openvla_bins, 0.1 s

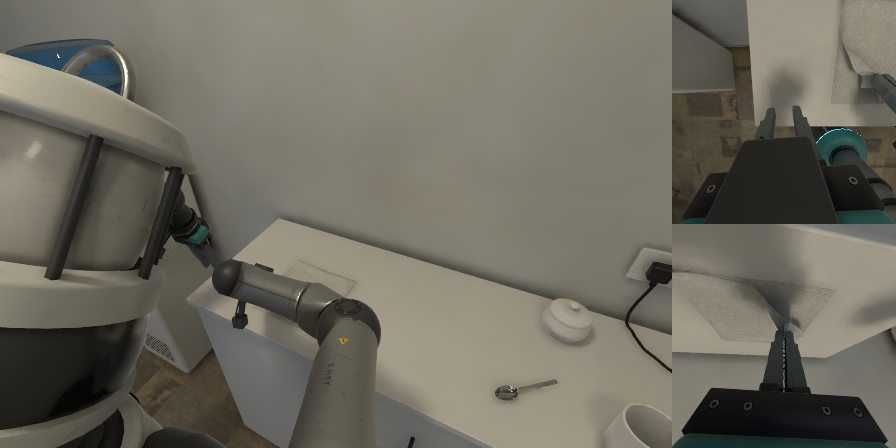R -141 161 852, 24 26 93, -92 -25 30, 2. L -313 101 859, 13 66 74, 91 21 -35, 25. Camera 676, -4 -81 -58

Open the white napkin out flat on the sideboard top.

141 122 127 131 122 134 2 144 134 126 139 131 126 79
